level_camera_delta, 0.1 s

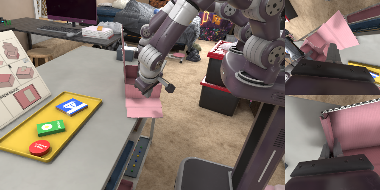R 28 439 1085, -7 100 -1, 8 0 -100, 13. L 56 386 734, 4 84 54, -71 41 -58, 0. Base. Camera 1283, 5 47 88, 100 -10 0

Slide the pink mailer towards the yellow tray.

R495501489500497500487 L506503475505485495500 B500500500
